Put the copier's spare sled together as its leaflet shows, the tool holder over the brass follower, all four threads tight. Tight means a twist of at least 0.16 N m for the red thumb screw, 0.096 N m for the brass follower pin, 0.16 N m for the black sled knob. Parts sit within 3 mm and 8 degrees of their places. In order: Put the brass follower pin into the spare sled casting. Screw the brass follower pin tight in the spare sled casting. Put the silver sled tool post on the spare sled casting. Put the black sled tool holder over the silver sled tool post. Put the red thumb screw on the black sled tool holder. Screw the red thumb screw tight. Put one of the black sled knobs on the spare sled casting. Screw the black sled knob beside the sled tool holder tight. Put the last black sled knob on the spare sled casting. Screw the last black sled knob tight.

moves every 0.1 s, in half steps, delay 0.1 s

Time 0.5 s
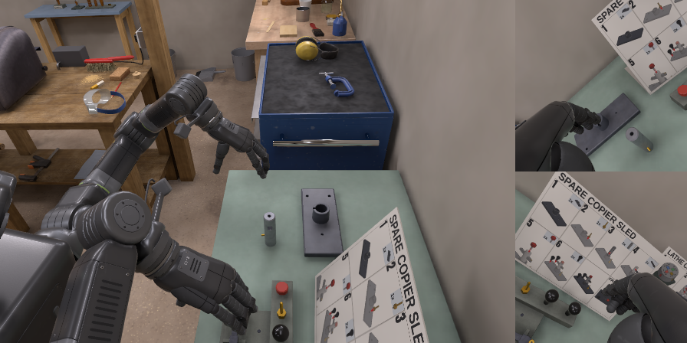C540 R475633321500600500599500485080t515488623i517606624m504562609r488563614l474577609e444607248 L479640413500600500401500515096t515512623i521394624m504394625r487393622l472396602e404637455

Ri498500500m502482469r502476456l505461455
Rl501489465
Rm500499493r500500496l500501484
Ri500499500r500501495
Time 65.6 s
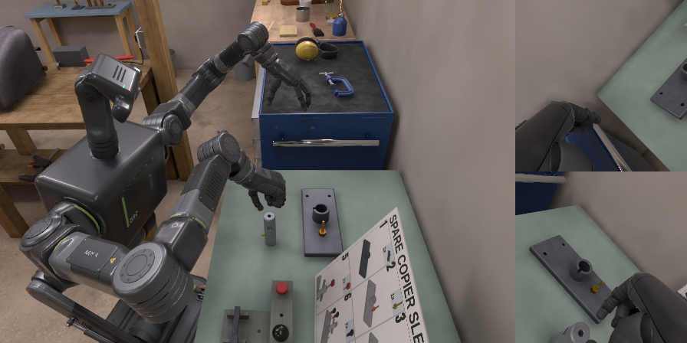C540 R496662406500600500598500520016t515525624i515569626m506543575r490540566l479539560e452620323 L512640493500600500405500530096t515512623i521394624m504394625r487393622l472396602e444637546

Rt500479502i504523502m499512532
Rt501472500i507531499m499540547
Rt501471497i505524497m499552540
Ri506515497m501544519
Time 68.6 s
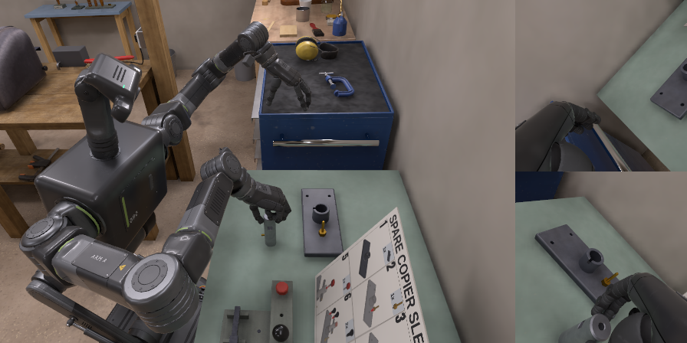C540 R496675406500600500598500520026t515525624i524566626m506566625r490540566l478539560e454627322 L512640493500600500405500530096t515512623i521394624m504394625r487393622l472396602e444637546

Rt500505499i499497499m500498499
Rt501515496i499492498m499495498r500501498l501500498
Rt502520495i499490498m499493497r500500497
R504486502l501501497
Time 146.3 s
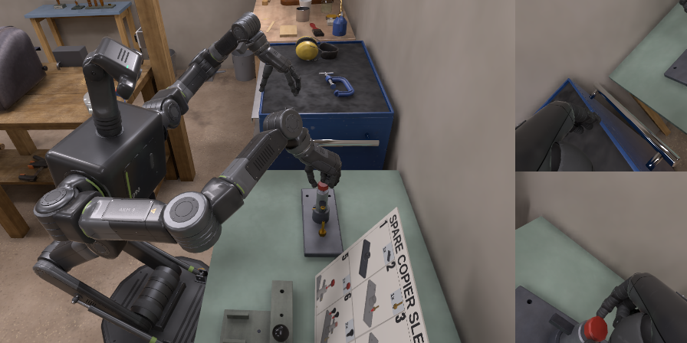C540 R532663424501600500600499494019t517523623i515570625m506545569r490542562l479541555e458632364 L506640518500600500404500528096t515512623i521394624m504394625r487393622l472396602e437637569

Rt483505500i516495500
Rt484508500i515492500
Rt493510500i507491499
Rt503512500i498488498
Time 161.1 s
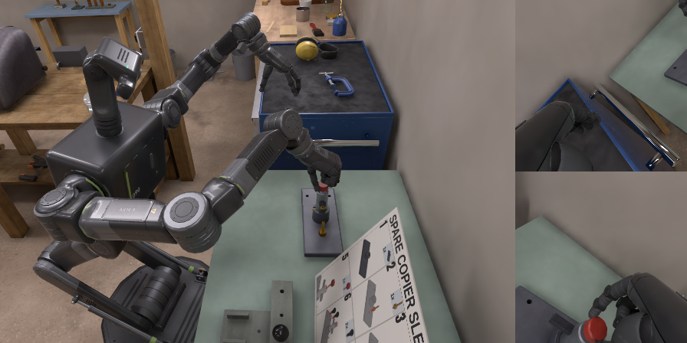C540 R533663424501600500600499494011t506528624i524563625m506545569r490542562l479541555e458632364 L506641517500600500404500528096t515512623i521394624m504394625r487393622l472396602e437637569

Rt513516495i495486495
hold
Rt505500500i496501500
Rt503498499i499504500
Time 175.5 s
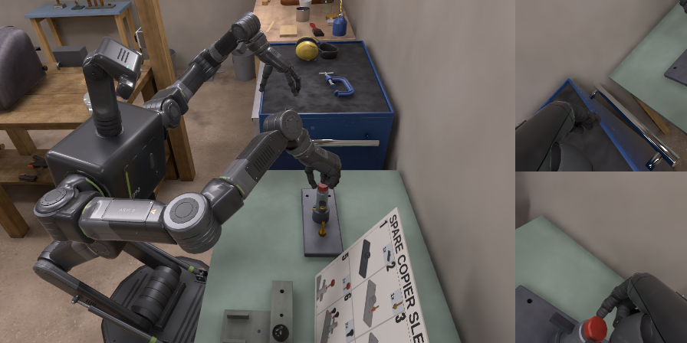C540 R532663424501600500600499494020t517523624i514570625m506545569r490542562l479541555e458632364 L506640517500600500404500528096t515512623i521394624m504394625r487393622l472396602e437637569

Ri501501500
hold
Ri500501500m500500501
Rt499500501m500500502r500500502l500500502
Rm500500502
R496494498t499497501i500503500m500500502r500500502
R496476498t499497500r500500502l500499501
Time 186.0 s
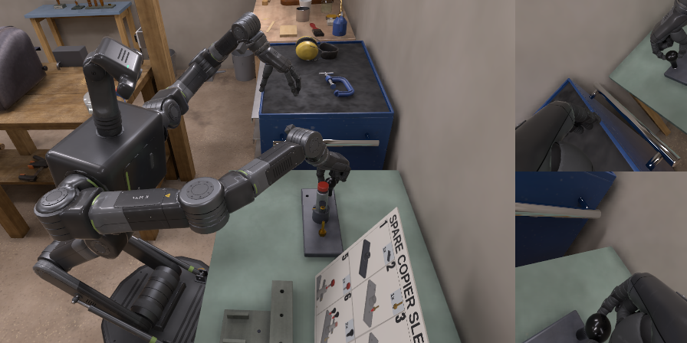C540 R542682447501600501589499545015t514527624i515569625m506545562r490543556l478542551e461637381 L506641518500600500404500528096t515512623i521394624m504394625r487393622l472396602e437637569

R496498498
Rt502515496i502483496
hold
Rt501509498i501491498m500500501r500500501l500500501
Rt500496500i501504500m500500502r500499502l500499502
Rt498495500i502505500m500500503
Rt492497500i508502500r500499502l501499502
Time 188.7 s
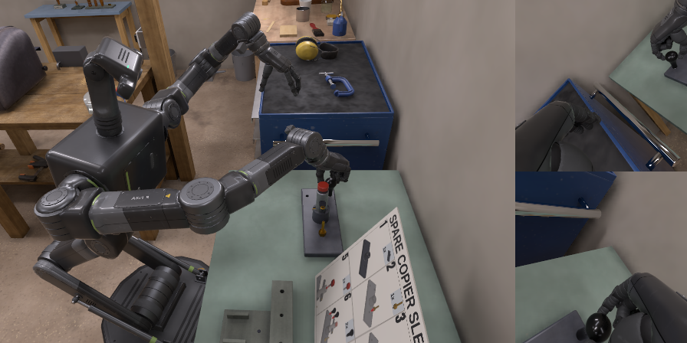C540 R541682447501600501589499545020t516523624i514573625m507545569r490542562l478540557e461637381 L506640517500600500404500528096t515512623i521394624m504394625r487393622l472396602e437637569

Rt482507500i517494500
Rt484509500i515491500
Rt494511500i506490499
Rt506514499i497487497
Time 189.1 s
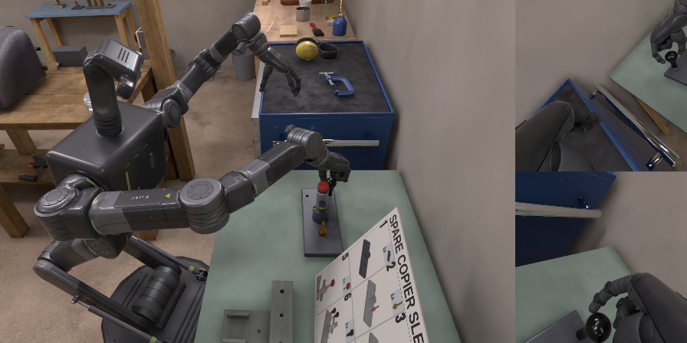C540 R541682447501600501589499545011t496529624i533566626m506545569r490542562l478540557e461637381 L506641517500600500404500528096t515512623i521394624m504394625r487393622l472396602e437637569

Rt513517498i491484495
Rt516511499
Ri492487496
Rt515511498i492487495
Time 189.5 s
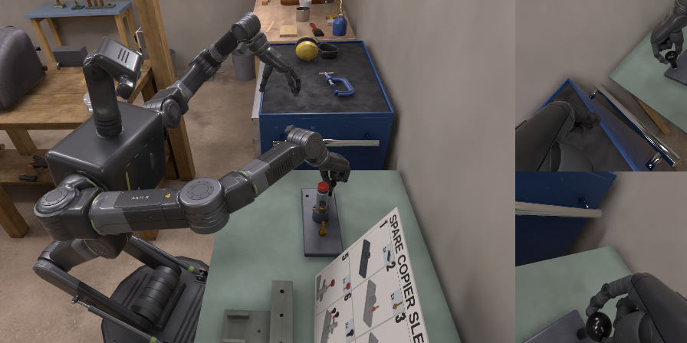C540 R541682446501600501589499545005t500533624i531562625m506545569r490542562l478540557e461637381 L506640517500600500404500528096t515512623i521394624m504394625r487393622l472396602e437637569

Rt515513497i492487495
Rt515514495i492486494
Rt515515495i492486494
Rt514516494i492485494
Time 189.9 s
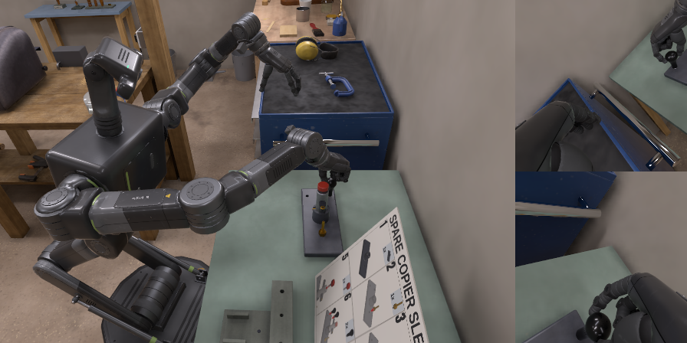C540 R542682446501600501589499545010t506530624i525566625m506545569r490542562l478540557e461637381 L506641517500600500404500528096t515512623i521394624m504394625r487393622l472396602e437637569

Rt513517494
Rt511519494i497483495
Rt504499499i497501500
Rt502497499i497504500
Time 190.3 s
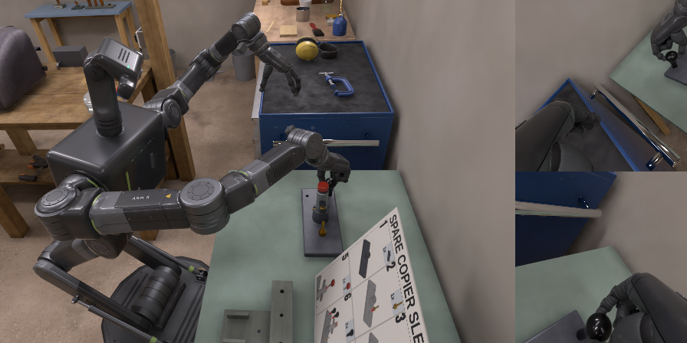C540 R542682447501600501589499545013t515528624i516568625m506545569r490542562l478540557e461637381 L506641517500600500404500528096t515512623i521394624m504394625r487393622l472396602e437637569

Rt501495499i498506500
R496496498t498496500i501504500
Rt490499500i509500500
Rt483504500i515495500
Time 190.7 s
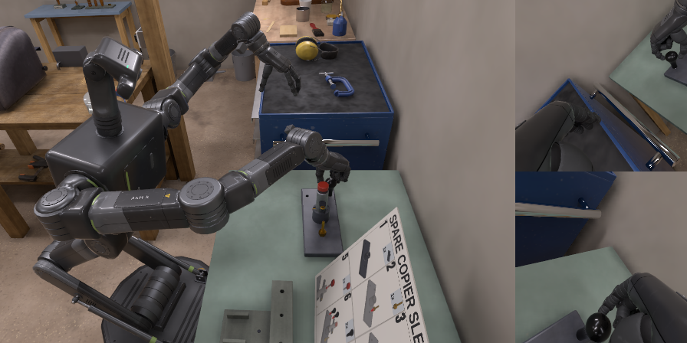C540 R541682447501600501589499545021t515523624i515574625m506545569r490542562l478540557e461637381 L506640517500600500404500528096t515512623i521394624m504394625r487393622l472396602e437637569

Rt482509500i517491500
Rt489510500i510491499
Rt501513500i500489498
Rt511516499i493485496
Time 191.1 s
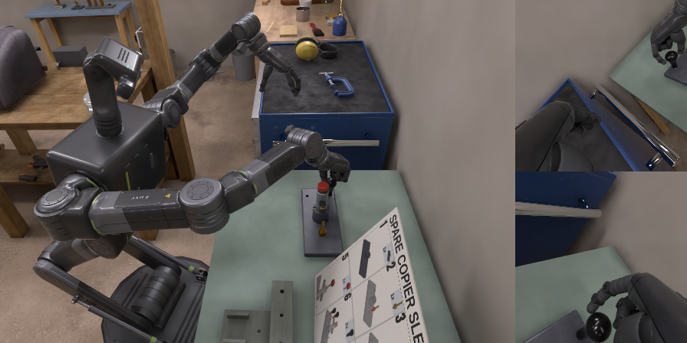C540 R541682447501600501589499545008t495531624i533564625m506545569r490542562l478540557e461637381 L506641517500600500404500528096t515512623i521394624m504394625r487393622l472396602e437637569

Rt514517498i491483495
Rt516511499i493487496
Ri492487496
Rt516511498i491487495
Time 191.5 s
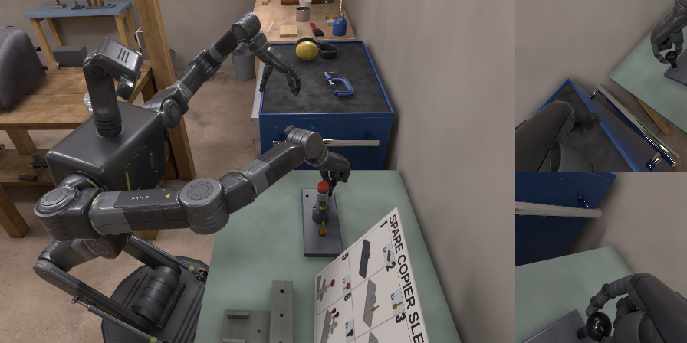C540 R541682446501600501589499545005t500534624i531562625m506545569r490542562l478540557e461637381 L506640517500600500404500528096t515512623i521394624m504394625r487393622l472396602e437637569

Rt516513496i491487494
Rt516514495i492486494
Rt515516494i493485494
Rt513517494i494484495
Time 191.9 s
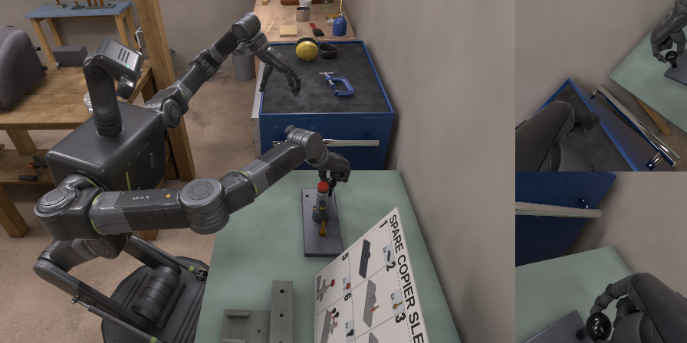C540 R542682446501600501589499545011t508529625i523567625m506545569r490542562l478540557e461637381 L506641517500600500404500528096t515512623i521394624m504394625r487393622l472396602e437637569

Rt512518494i496483495
hold
Rt503497499i498502500
Rt501494499i498505500
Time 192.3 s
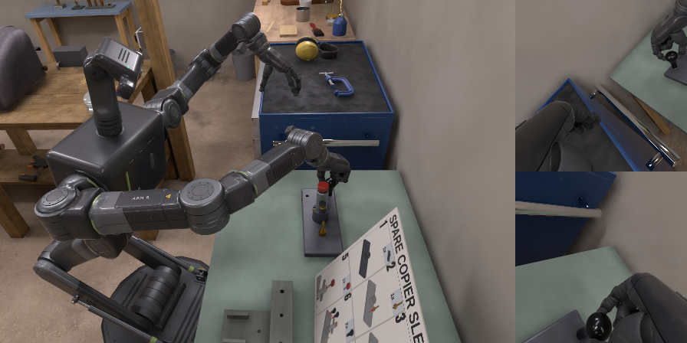C540 R542682446501600501589499545013t516528624i516568625m506545569r490542562l478540557e461637381 L506640517500600500404500528096t515512623i521394624m504394625r487393622l472396602e437637569

Rt499494500i499505500
Rt493497500i505503500
Rt485502500i513498500
Rt481508500i517493500
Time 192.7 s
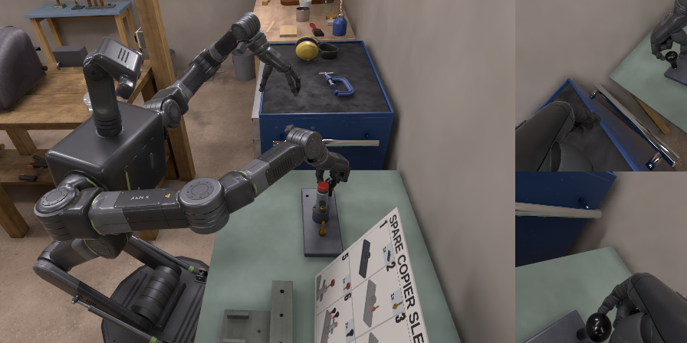C540 R541682447501600501589499545022t512522624i518573625m506545569r490542562l478540557e461637381 L506640517500600500404500528096t515512623i521394624m504394625r487393622l472396602e437637569

Rt486510500i513491500
Rt496512500i504489499
Rt508515499i495486497
Rt514517498i491483495
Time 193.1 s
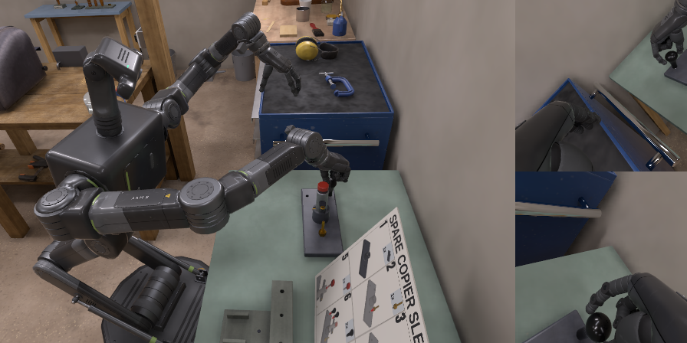C540 R541682447501600501589499545005t496533624i532563625m506545569r490542562l478540557e461637381 L506641517500600500404500528096t515512623i521394624m504394625r487393622l472396602e437637569

Rt516511499i492487496
Rt516510499
Rt516511498i493487495
Rt515513496i492486494
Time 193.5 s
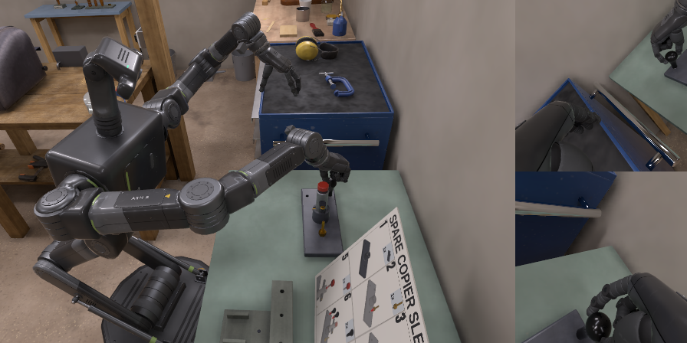C540 R542682446501600501589499545007t501532625i529563626m506545569r490542562l478540557e461637381 L506640517500600500404500528096t515512623i521394624m504394625r487393622l472396602e437637569

Rt515514495i492486493
Rt515515495i492485494
Rt514516494i493484494
Ri494484495
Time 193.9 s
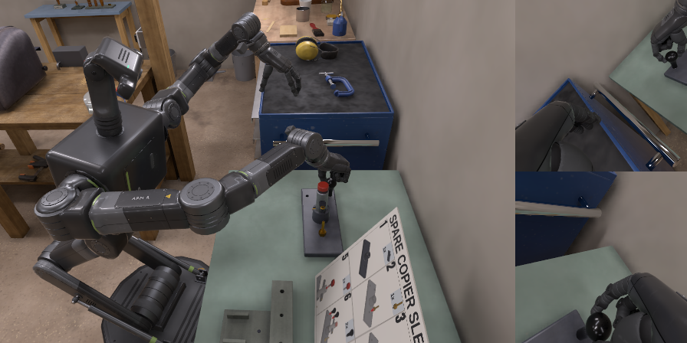C540 R542682446501600501589499545012t508529624i522567625m506545569r490542562l478540557e461637381 L506641517500600500404500528096t515512623i521394624m504394625r487393622l472396602e437637569

Rt511518494
Rt504499499i497502500
Rt502496499i498505500
Rt501495500i499505500
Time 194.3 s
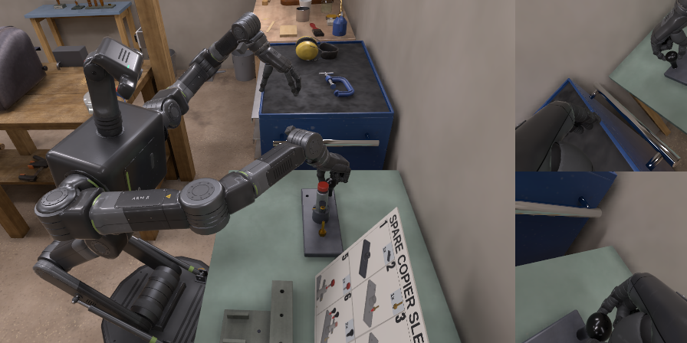C540 R541682447501600501589499545015t515527624i515569625m507545569r490542562l478540557e461637381 L506640517500600500404500528096t515512623i521394624m504394625r487393622l472396602e437637569

Rt496496500i502503500
Rt488500500i510499500
Rt482505500i516495500
Rt483509500i516492500
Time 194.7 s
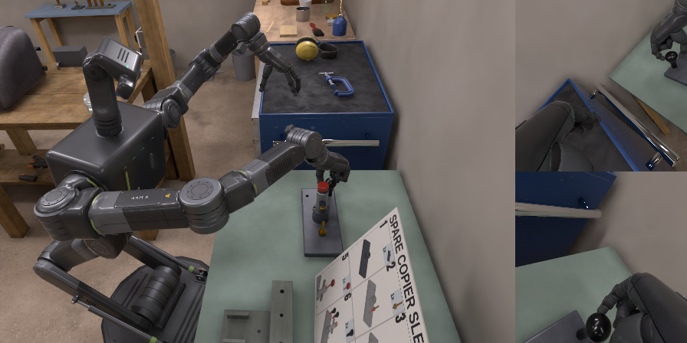C540 R541682447501600501589499545020t508523624i521572625m506545569r490542562l478540557e461637381 L506640517500600500404500528096t515512623i521394624m504394625r487393622l472396602e437637569

Rt492510500i509491499
Rt504513499i499487498
Rt513517499i492484496
Rt514516498i491484495
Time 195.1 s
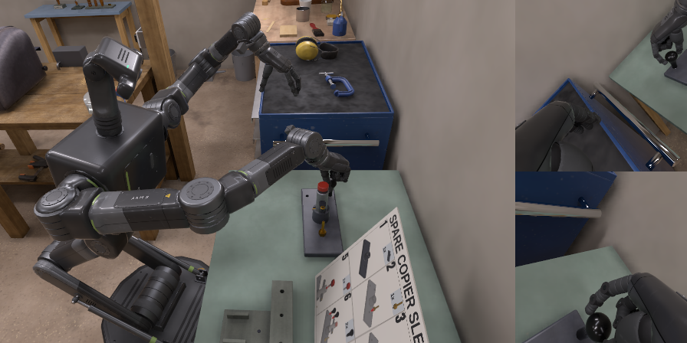C540 R541682446501600501589499545004t497534624i532562625m506545569r490542562l478540557e461637381 L506641517500600500404500528096t515512623i521394624m504394625r487393622l472396602e437637569

Rt515511499i492487496
R498498499t516511498i492487495
Rt516511497i491487494
Rt516513496
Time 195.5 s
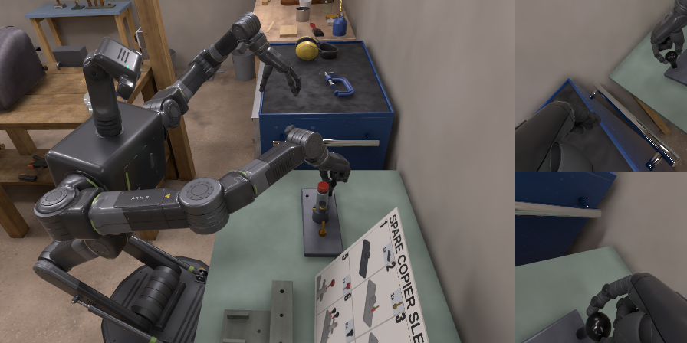C540 R541682446501600501589499545007t501532625i529564625m506545569r490542562l478540557e461637381 L506640517500600500404500528096t515512623i521394624m504394625r487393622l472396602e437637569

Rt515515495i492486494
Rt514516494i493485494
Rt513517494i494484495
Ri496483495
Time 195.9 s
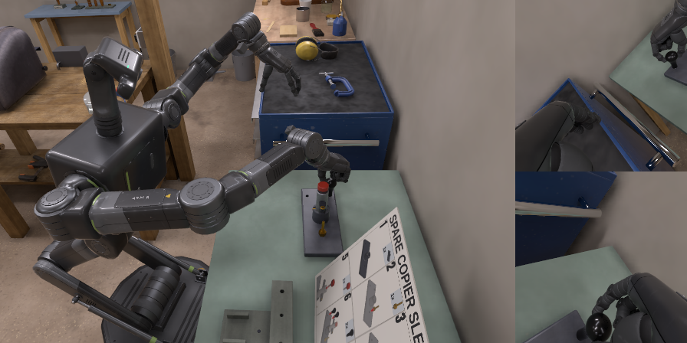C540 R542682447501600501589499545013t510528624i520567625m506545569r490542562l478540557e461637381 L506641517500600500404500528096t515512623i521394624m504394625r487393622l472396602e437637569

Rt510519494
Rt503497499i498503500
Rt501494499i499506500
Rt498495500i501505500
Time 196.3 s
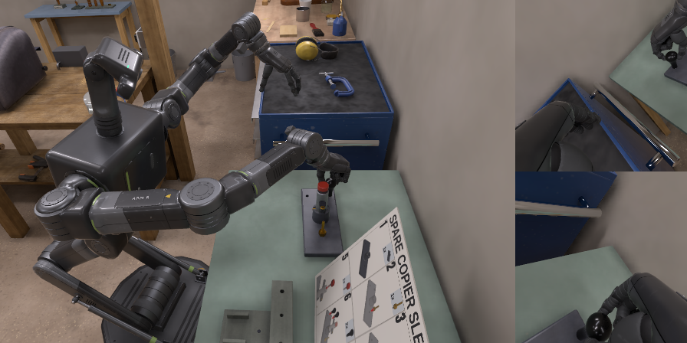C540 R542682446501600501589499545016t516526624i515570625m507545569r490542562l478540557e461637381 L506640517500600500404500528096t515512623i521394624m504394625r487393622l472396602e437637569

Rt491498500i507502500
Rt484503500i514497500
Rt482508500i517492500
Rt487510500i512491500
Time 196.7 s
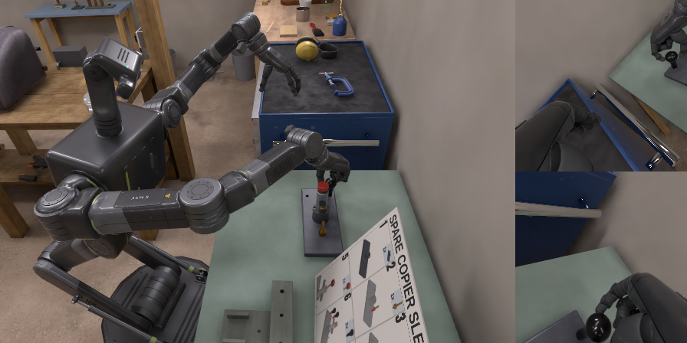C540 R541682447501600501589499545019t504524624i525572625m506545569r490542562l478540557e461637381 L506640517500600500404500528096t515512623i521394624m504394625r487393622l472396602e437637569

Rt498512500i502489499
Rt509516499i494485497
Rt514517498i491483495
Rt516511499i492487496
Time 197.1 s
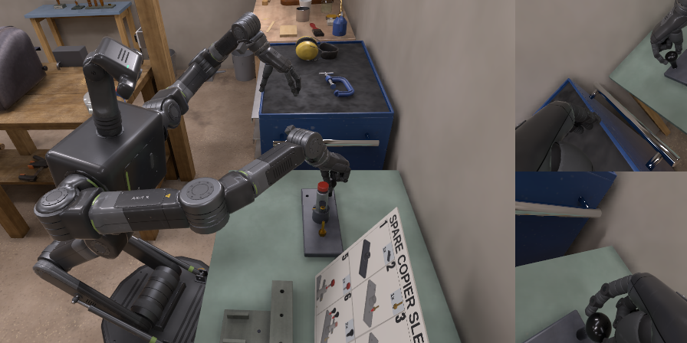C540 R541682446501600501589499545003t498534624i531561625m506545569r490542562l478540557e461637381 L506641517500600500404500528096t515512623i521394624m504394625r487393622l472396602e437637569

hold
Rt516511498i492487495
Rt516513496i492487494
Rt516514495i492486493
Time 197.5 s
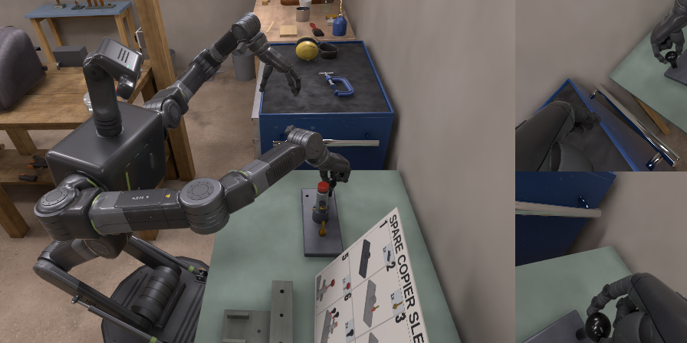C540 R542682446501600501589499545008t502531625i528564626m506545569r490542562l478540557e461637381 L506641517500600500404500528096t515512623i521394624m504394625r487393622l472396602e437637569

Ri492485494
Rt514516494i493484494
Rt513518494i495484495
Ri497483495
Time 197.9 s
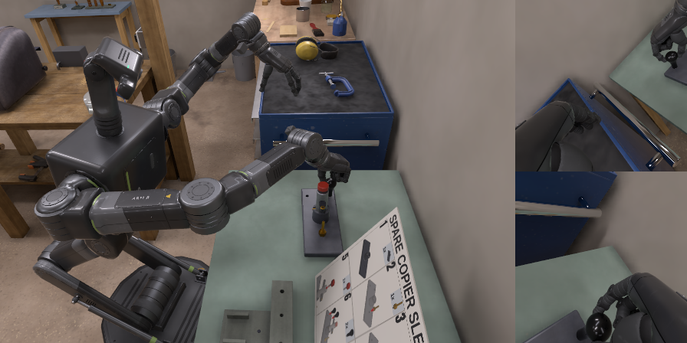C540 R542682447501600501589499545013t510528624i519567625m506545569r490542562l478540557e461637381 L506641518500600500404500528096t515512623i521394624m504394625r487393622l472396602e437637569

Rt504499499i497502500
Rt502495499i498505500
Ri499505500
Rt495497500i504503500
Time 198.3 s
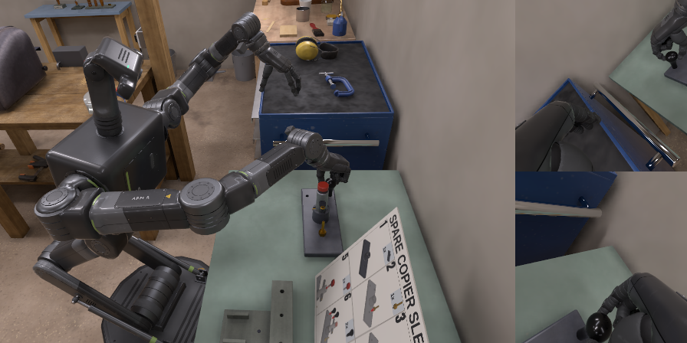C540 R541682447501600501589499545018t516525624i514571625m507545569r490542562l478540557e461637381 L506640517500600500404500528096t515512623i521394624m504394625r487393622l472396602e437637569

Rt487501500i512499500
Rt482506500i517494500
Rt484509500i515492500
Rt494511500i506490499
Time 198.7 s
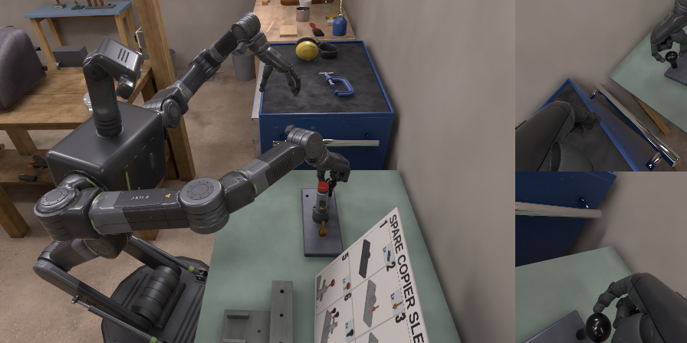C540 R542682447501600501589499545016t501526624i529570625m506545569r490542562l478540557e461637381 L506641517500600500404500528096t515512623i521394624m504394625r487393622l472396602e437637569

Rt505514500i496487498
Rt513517498i491483495
Rt516511499i492487496
hold
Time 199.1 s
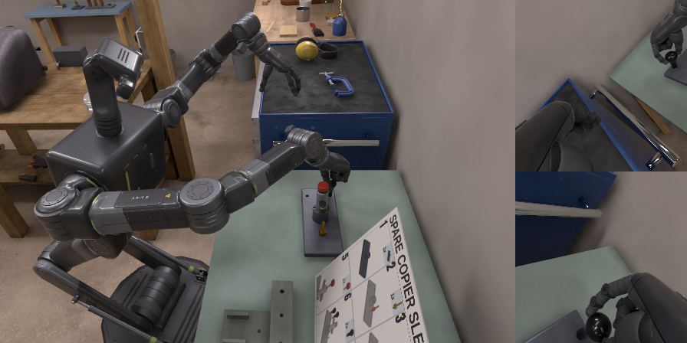C540 R541682447501600501589499545004t498534624i531562625m506545569r490542562l478540557e461637381 L506640517500600500404500528096t515512623i521394624m504394625r487393622l472396602e437637569

Rt516511498i493487495
Rt515513497i492487495
Rt515514496i491486494
Rt515515495
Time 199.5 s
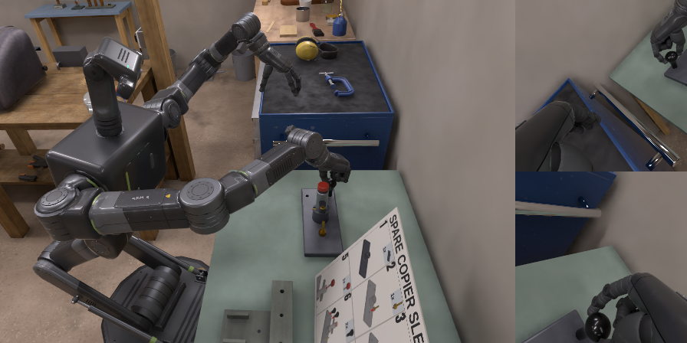C540 R542682446501600501589499545009t504531625i527565626m506545569r490542562l478540557e461637381 L506641517500600500404500528096t515512623i521394624m504394625r487393622l472396602e437637569

Rt514516494i493484494
Rt513518493i495484494
Rt512519494
Rt505499500i497502500
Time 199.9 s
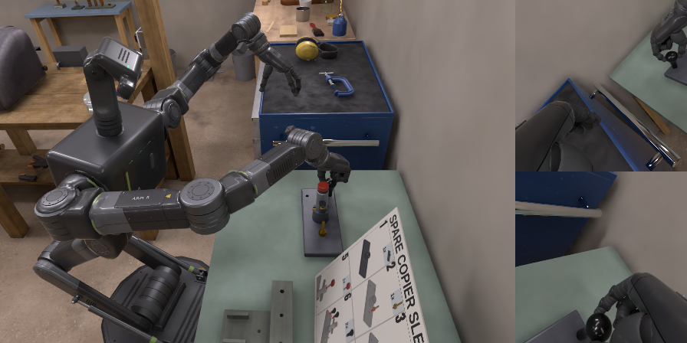C540 R542682447501600501589499545013t512528624i517568625m506545569r490542562l478540557e461637381 L506641517500600500404500528096t515512623i521394624m504394625r487393622l472396602e437637569

Rt503497499i498504500
Rt501495499i498505500
Rt498496500i501503500
Rt490499500i509501500
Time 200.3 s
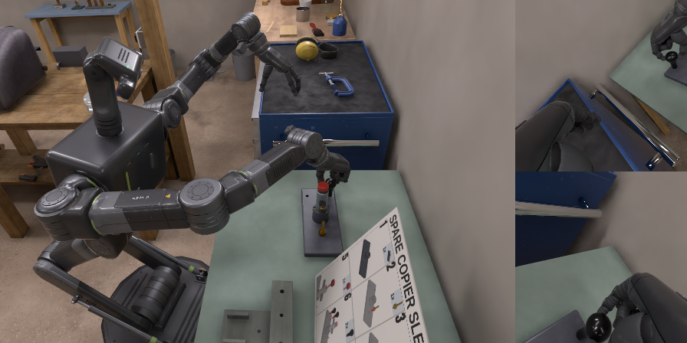C540 R541682447501600501589499545020t516524624i514572625m506545569r490542562l478540557e461637381 L506640517500600500404500528096t515512623i521394624m504394625r487393622l472396602e437637569

Rt483504500i515496500
Rt482509500i517492500
Rt489510500i510491500
Rt501513500i500488499
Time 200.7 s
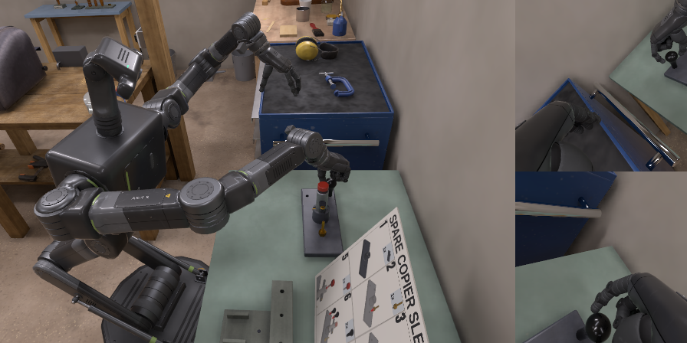C540 R542682447501600501589499545013t497528624i532568625m506545569r490542562l478540557e461637381 L506641517500600500404500528096t515512623i521394624m504394625r487393622l472396602e437637569

Rt511516499i492484496
Rt514517497i491483494
Rt516511499i493487495
Ri493488495
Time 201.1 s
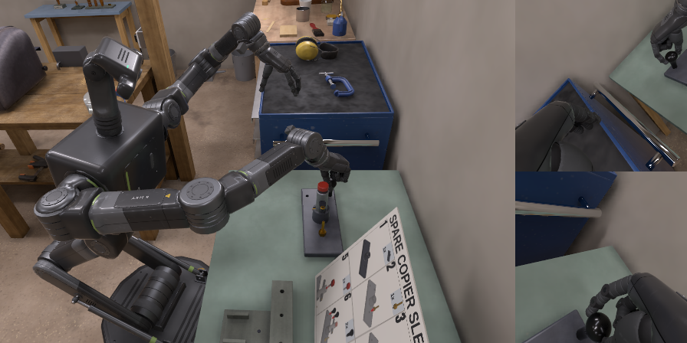C540 R541682446501600501589499545003t498535624i531562625m506545569r490542562l478540557e461637381 L506640517500600500404500528096t515512623i521394624m504394625r487393622l472396602e437637569

Rt516511498i491487495
Rt516512496i491487494
Rt516514495i492486494
Rt515516494i493485494
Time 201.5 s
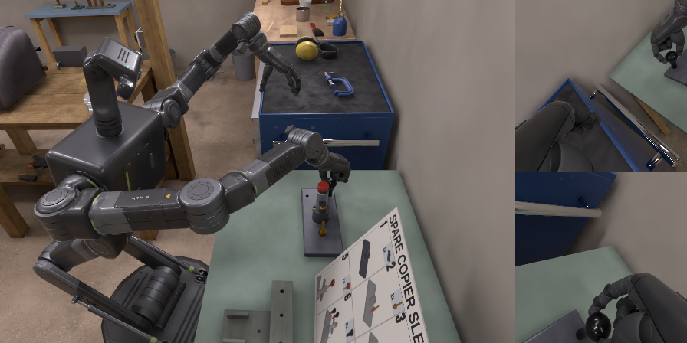C540 R542682447501600501589499545010t505530625i525566625m506545569r490542562l478540557e461637381 L506641517500600500404500528096t515512623i521394624m504394625r487393622l472396602e437637569

Rt514517494i494484495
Ri495483495
hold
Rt503498500i497503500
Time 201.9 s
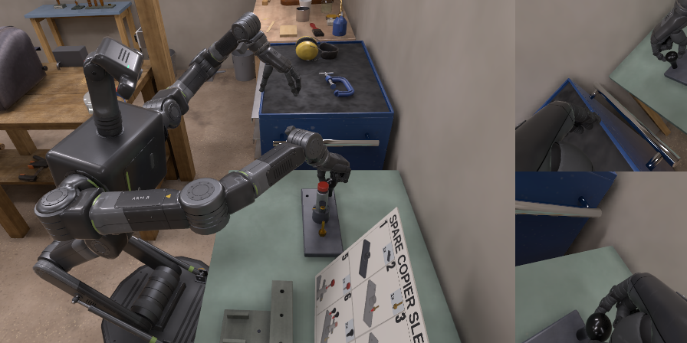C540 R542682447501600501589499545013t514528624i516568625m506545569r490542562l478540557e461637381 L506640517500600500404500528096t515512623i521394624m504394625r487393622l472396602e437637569

Rt502495500i499505500
Rt500495500i500505500
Rt493497500i505503500
Rt485502500i513498500
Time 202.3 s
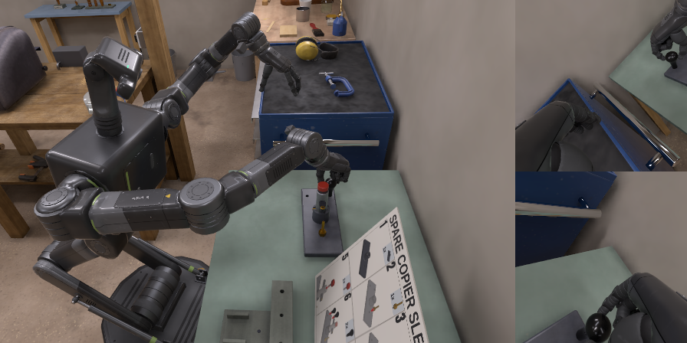C540 R541682447501600501589499545020t516523624i515573625m507545569r490542562l478540557e461637381 L506640517500600500404500528096t515512623i521394624m504394625r487393622l472396602e437637569

Rt481507500i517493500
Rt486510499i514491499
Rt496512499i504490499
R496498498t508515499i495486497
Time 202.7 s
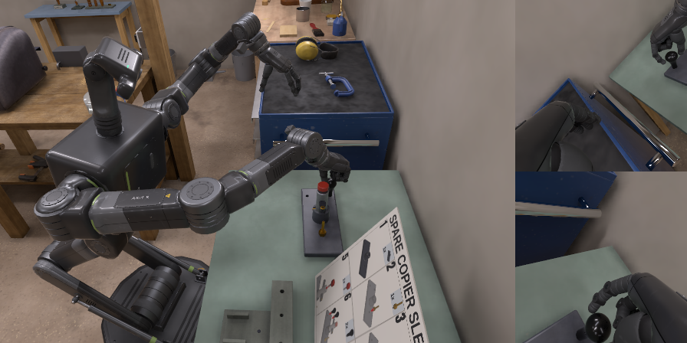C540 R542682447501600501589499545010t496530624i533566625m506545569r490542562l478540557e461637381 L506641517500600500404500528096t515512623i521394624m504394625r487393622l472396602e437637569

Rt514517498i491483495
Rt516511499i492487496
Rt516510499
Rt516510498i492487495
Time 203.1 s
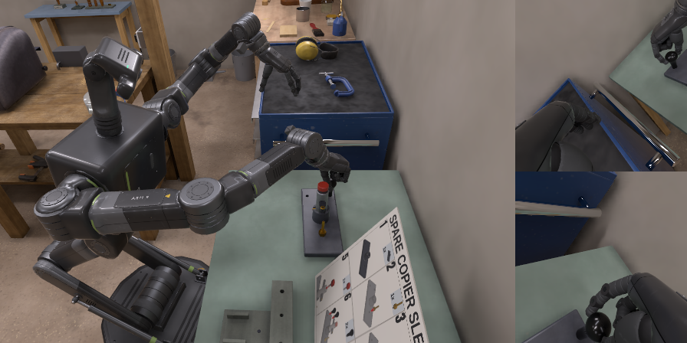C540 R541682446501600501589499545005t499534624i530563625m506545569r490542562l478540557e461637381 L506640517500600500404500528096t515512623i521394624m504394625r487393622l472396602e437637569

Rt515512497i492486495
Rt515514495i491486494
Rt515515495i492485494
Rt514517494i493484494
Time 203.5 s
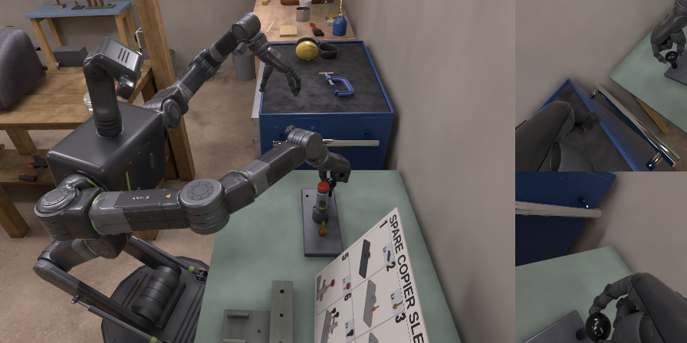C540 R542682447501600501589499545011t506529624i524566625m506545569r490542562l478540557e461637381 L506641517500600500404500528096t515512623i521394624m504394625r487393622l472396602e437637569

Rt513518494i495483495
hold
Rt505499499i497502500
Rt502496500i498504500
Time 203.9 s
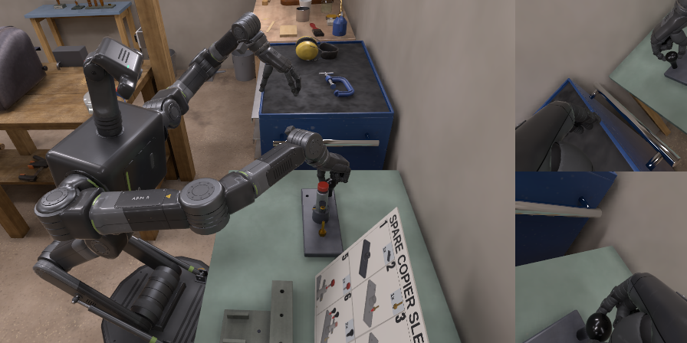C540 R542682446501600501589499545013t515528624i515568625m506545569r490542562l478540557e461637381 L506640517500600500404500528096t515512623i521394624m504394625r487393622l472396602e437637569

Rt501495500i499505500
Rt496496500i503503500
Rt488500500i510500500
Rt482505500i516495500
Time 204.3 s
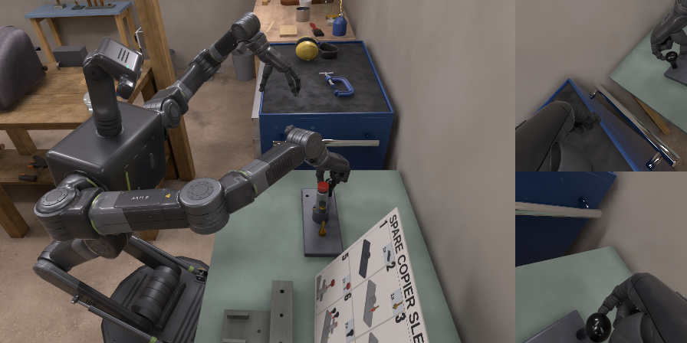C540 R541682447501600501589499545021t514523624i516573626m506545569r490542562l478540557e461637381 L506640517500600500404500528096t515512623i521394624m504394625r487393622l472396602e437637569

Rt483509500i516491500
Rt492510499i509490499
Rt504514499i499487497
Rt512517498i491484495
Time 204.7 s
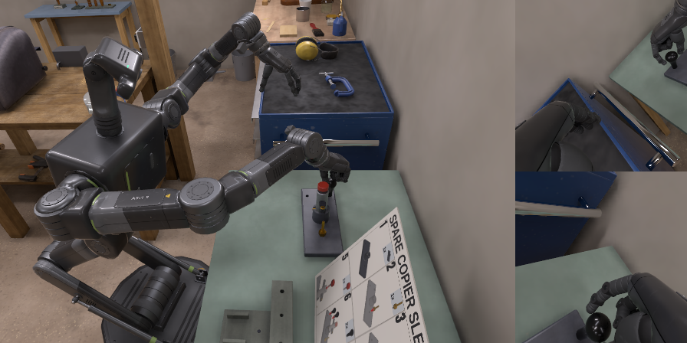C540 R541682447501600501589499545007t496532624i533564625m506545569r490542562l478540557e461637381 L506641517500600500404500528096t515512623i521394624m504394625r487393622l472396602e437637569

Rt514516498i491484495
Rt515510499i492487496
Rt516510499i492487496
Rt516511498i491487495
